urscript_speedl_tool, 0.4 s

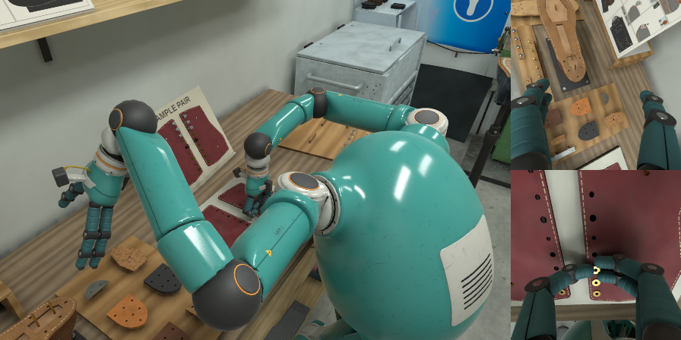R 5 765 846, 0 100 0, 55 0 84, 1, tips 0 -11 129, 12 6 129, -12 9 131. L -319 482 489, -54 82 -18, -55 -19 81, 126, tips 0 75 145, 12 -74 147, -12 -74 147. Base. Camera 1611, 0 58 81, 100 0 0

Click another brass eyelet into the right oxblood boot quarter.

speedl(in_tool([0.003, 0.000, 0.006, 0.00, 0.00, 0.00]), a=5) # right
rq_move(254) # right
set_thumb([0.000, -0.008, 0.005]) # right
set_index([0.000, 0.000, 0.000]) # right
set_middle([0.000, 0.005, 0.003]) # right
speedl(in_tool([0.000, 0.000, 0.000, 0.00, 0.00, 0.00]), a=5) # left
rq_move(0) # left
set_thumb([0.000, 0.000, 0.000]) # left
set_index([0.000, 0.000, 0.000]) # left
set_middle([0.000, 0.000, 0.000]) # left
set_base([0.000, 0.000, 0.000])
